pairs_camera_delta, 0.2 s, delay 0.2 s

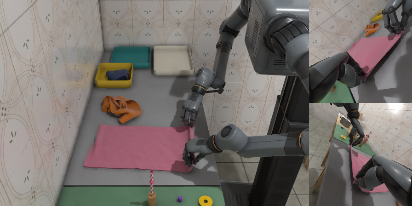R 163 91 1359, -12 90 42, -52 30 -80, 0, tips 17 38 124, 24 51 125, 6 52 126, -13 47 121. L 147 219 1176, -14 77 62, 91 35 -24, 0, tips 15 -37 124, 24 -50 125, 6 -51 126, -13 -48 121. Base. Camera 1734, 0 -82 -58

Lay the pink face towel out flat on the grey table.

R: position x=+22 y=+22 z=+17 rotation rx=+0.6 ry=-0.5 rz=-0.5 grip=+1 thumb thumb_x=+4 thumb_y=+31 thumb_z=-15 index index_x=-2 index_y=-20 index_z=-10 middle middle_x=+0 middle_y=-12 middle_z=-6 ring ring_x=-1 ring_y=+0 ring_z=+0 | L: position x=+23 y=+23 z=+14 rotation rx=+0.0 ry=+0.9 rz=-0.3 thumb thumb_x=+6 thumb_y=-32 thumb_z=-15 index index_x=-2 index_y=+20 index_z=-10 middle middle_x=+0 middle_y=+12 middle_z=-7 ring ring_x=+0 ring_y=+0 ring_z=+0
